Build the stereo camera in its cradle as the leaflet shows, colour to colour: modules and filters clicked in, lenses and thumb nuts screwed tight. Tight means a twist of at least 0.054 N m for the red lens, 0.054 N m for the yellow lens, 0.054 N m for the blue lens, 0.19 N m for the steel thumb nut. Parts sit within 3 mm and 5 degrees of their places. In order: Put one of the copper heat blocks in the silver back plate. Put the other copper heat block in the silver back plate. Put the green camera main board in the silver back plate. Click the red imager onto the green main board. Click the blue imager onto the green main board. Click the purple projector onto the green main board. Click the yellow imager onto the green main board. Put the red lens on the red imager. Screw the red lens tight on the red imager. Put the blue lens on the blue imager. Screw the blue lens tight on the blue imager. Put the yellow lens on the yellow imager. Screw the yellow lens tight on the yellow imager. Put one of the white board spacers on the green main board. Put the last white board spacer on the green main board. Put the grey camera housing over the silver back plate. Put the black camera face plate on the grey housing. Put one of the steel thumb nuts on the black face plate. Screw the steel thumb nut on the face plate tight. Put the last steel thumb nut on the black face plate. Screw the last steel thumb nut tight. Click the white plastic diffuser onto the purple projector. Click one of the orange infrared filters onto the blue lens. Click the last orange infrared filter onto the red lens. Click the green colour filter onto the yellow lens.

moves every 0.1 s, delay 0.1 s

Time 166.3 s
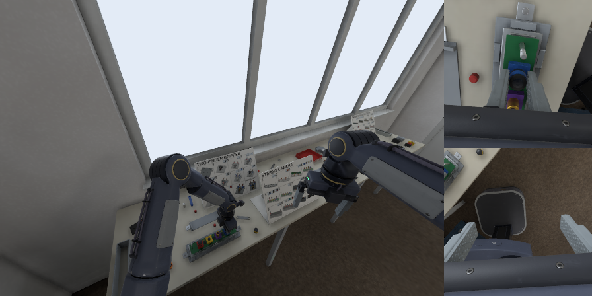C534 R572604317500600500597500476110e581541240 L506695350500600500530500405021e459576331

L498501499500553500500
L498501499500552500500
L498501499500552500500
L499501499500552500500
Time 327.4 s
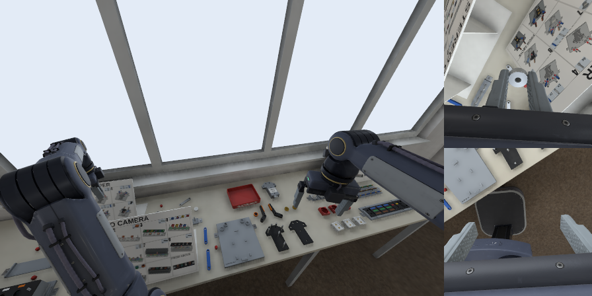C534 R572603317500600500597500476110e579541241 L371629353501600500439501579023e418552293

B491531565
B493527557
B494521545
L503498499500500501500 B496515532
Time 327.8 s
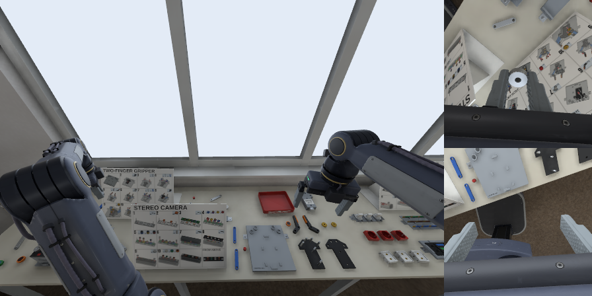C534 R573603318500600500597500476110e581541241 L372629353501600500439501579023e420552294

B498509519
hold
hold
hold
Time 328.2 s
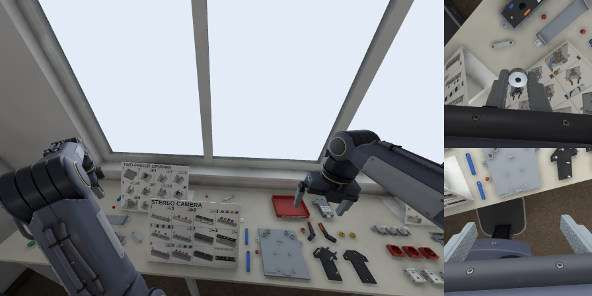C534 R573603318500600500597500476110e582541240 L372629353500600500439500579023e422552295

L499499498
hold
hold
hold
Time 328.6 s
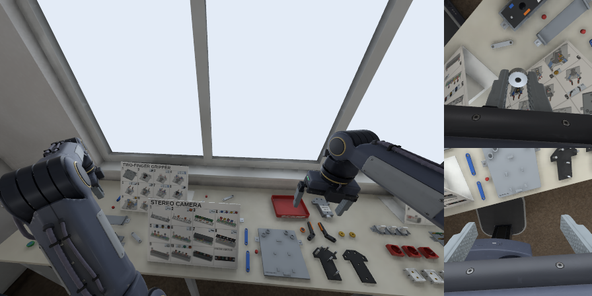C534 R572603318500600500597500476110e581541240 L371629353500600500439500579023e421552295

L499502497500494500500
L498508494500487500500
L496516492500478500500
L494522490500472500500
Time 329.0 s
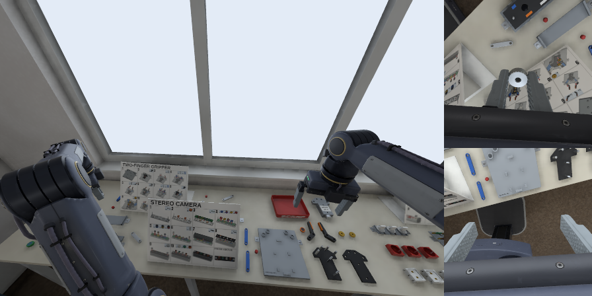C534 R572603318500600500597500476110e581541240 L370632352500600500428500570023e421553296

L493527489500469500500
L493528489501469501500
L493529488501468501500
L493530488500467500500
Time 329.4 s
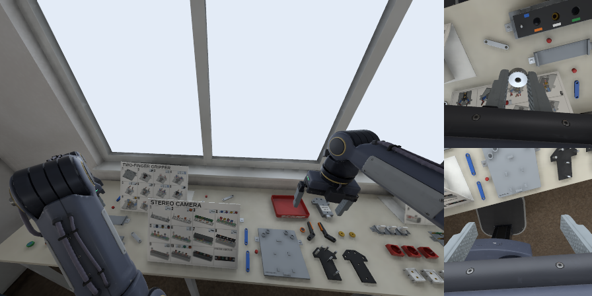C534 R572603318500600500597500476110e581541240 L367644347500600500404500529023e420555299

L493530488500467500500
L493530489500468500500
L493530489500468500500
L493530489500469501500
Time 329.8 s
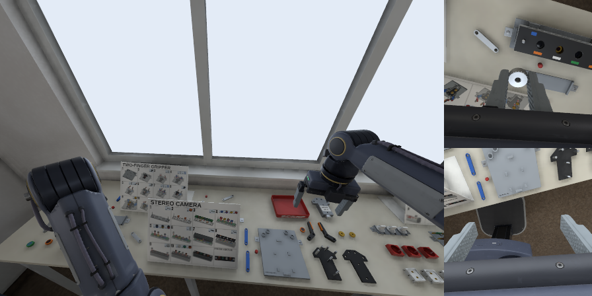C534 R572603318500600500597500476110e581541240 L364658343501600500402501480023e418560305

L494527490500473501500
L496523491500478500500
L497518493501484500500
L498512496501491501500
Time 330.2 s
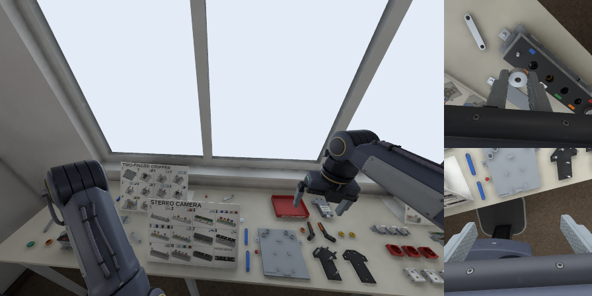C534 R572603318500600500597500476110e581541240 L361670339501600500417500444023e417565310

L500505498500496500500
hold
hold
hold
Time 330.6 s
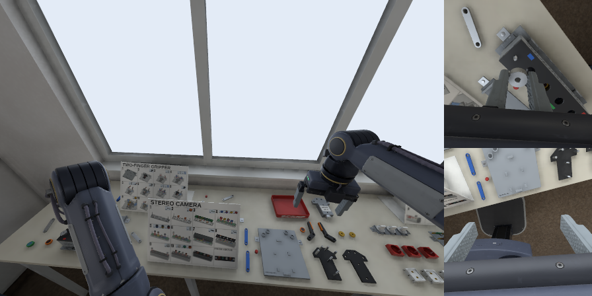C534 R572603318500600500597500476110e581541240 L361672339500600500420500440023e416566310

hold
hold
L500498499
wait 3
L502506499502500502500
L503514499505500504500
L504521499507500506500
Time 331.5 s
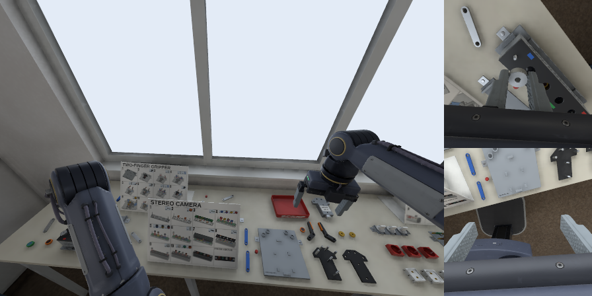C534 R572603318500600500597500476110e581541240 L361674339499600502420500440023e416566310

L504524498508500506500
L503520499505500504500
L502515499502500502500
L501510499
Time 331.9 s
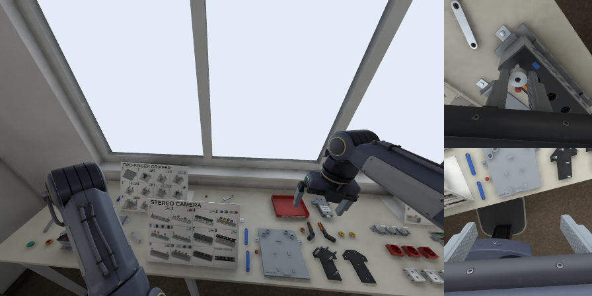C534 R572603318500600500597500476110e581541240 L362684339492599511420500440023e414568310

L501507499
L501504499
hold
hold
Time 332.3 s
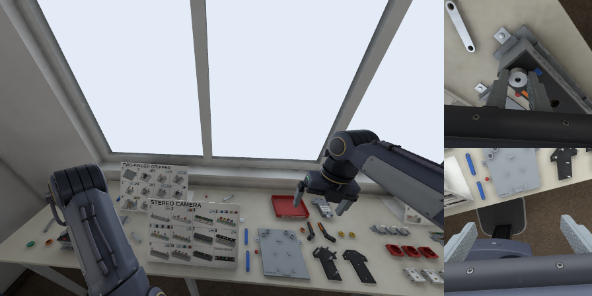C534 R572603318500600500597500476110e581541240 L362687339492599511420500440023e413569311

L500500499500500500515
L500500499500500500507
hold
hold
hold
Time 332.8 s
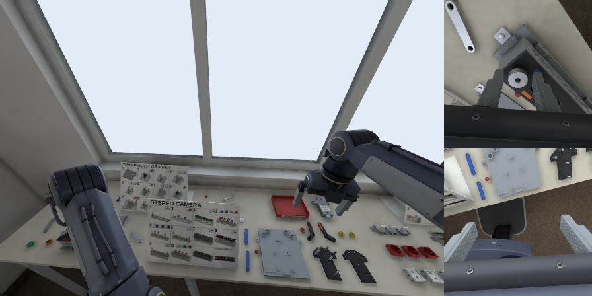C534 R572603318500600500597500476110e581541240 L362687339492599511420500440033e413569311

hold
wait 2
L501499498497500497500
L501499498493500495500
L501500499493500494500
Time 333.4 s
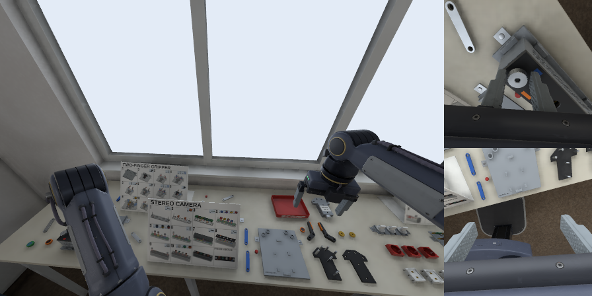C534 R572603318500600500597500476110e581541240 L362687339495600507420500440030e413571313

L501500499494500495500
hold
hold
L501499499500500500500
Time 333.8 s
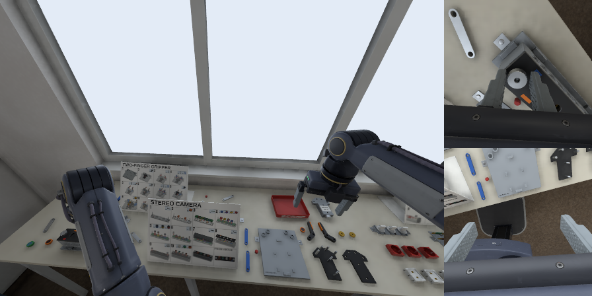C534 R572603318500600500597500476110e581541240 L362687339500600500420500440030e413573315

hold
L501499499500500500469
hold
hold
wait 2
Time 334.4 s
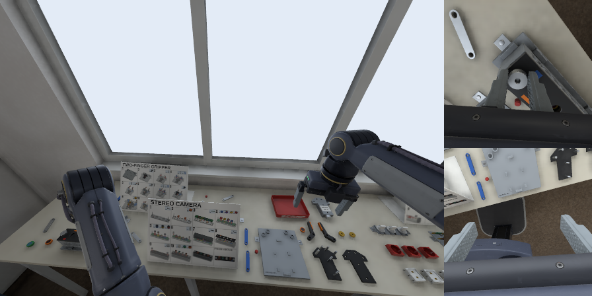C534 R572603318500600500597500476110e581541240 L363687339500600500420500440024e413574315

hold
L500499499500504500500
L500499499500522500500
L500499499500541500500e490496488
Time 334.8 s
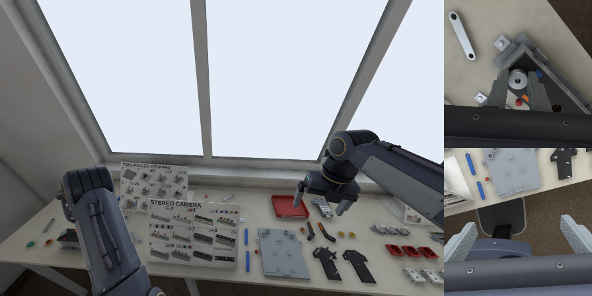C534 R572603318500600500597500476110e581541240 L363687339500600500413500451023e412573315

L500500499500550500500
L500500499500552500500
L500500499500551500500
L501500499500551500500
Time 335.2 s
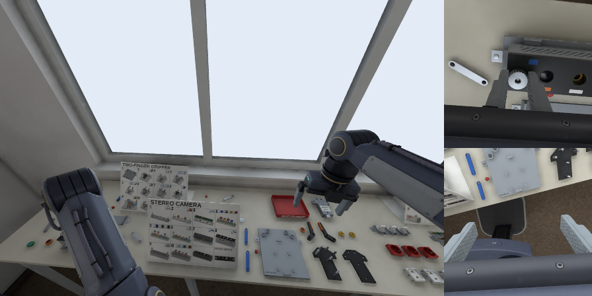C534 R572603318500600500597500476110e581541240 L362687339500600500403500526023e408572309

L501500500500552500500
L501500500500553500500
L501500499500551500500
L501500499500552500500
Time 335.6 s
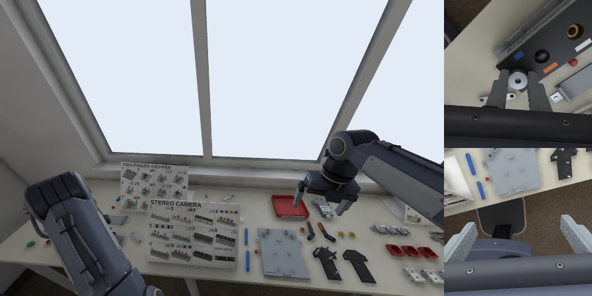C534 R572603318500600500597500476110e581541240 L362687339500600500451500587023e404571305

L501500499500551500500
L501500499500551500500e488502487
L501500499500551500500
L501500499500551499500
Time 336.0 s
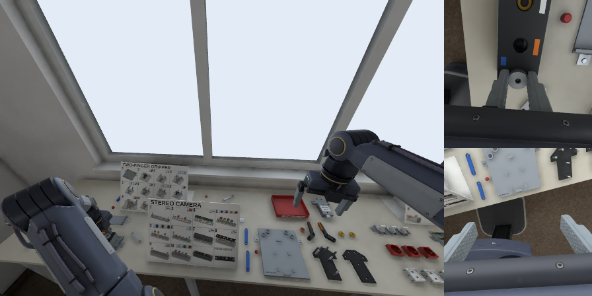C534 R573603318500600500597500476110e581541240 L362687339499600500527500596023e399572299

L501500499500551500500
L501500499500552500500
L501500499500552500500
L501500499500552500500
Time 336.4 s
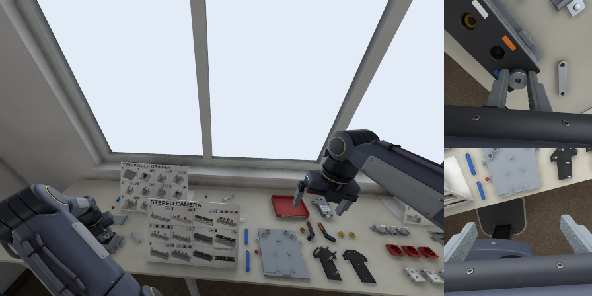C534 R573603318500600500597500476110e581541240 L362687339500600500587500550023e396573295

L501500499500552500500
L501500499500552500500
L501500499500552500500
L501500499500552500500
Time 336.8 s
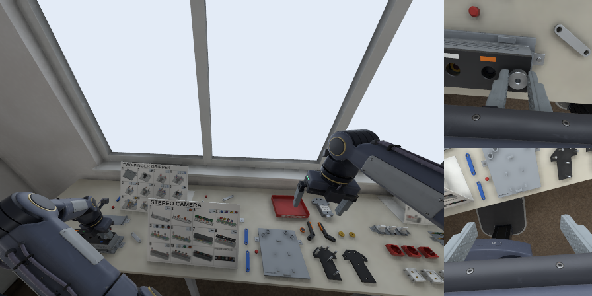C534 R573603318500600500597500476110e581541240 L363687339500600500596500473023e392574291

L501500499500551500500e490506489
L501500499500551500500
L501500499500552500500
L501500499500551500500
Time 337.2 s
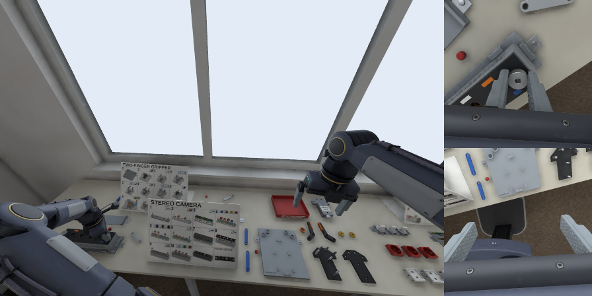C534 R573604318500600500597500476110e581541240 L363688339500600500549500413023e389577287

L501500499500552500500
L501500499500552500500
L501500499500552500500
L501500499500551500500e491510489
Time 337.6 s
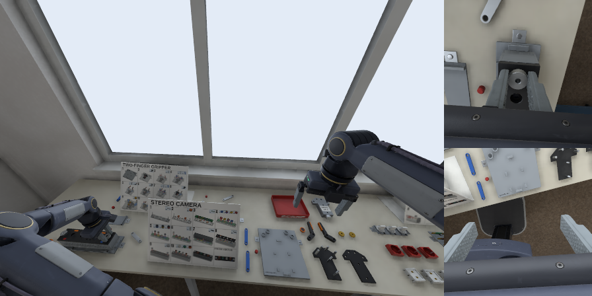C534 R573604318500600500597500476110e581541240 L363688339500600500473500404023e386579283

L501500499500552500500
L501500499500548500500
L501500499500530500500
L501500499500510500500
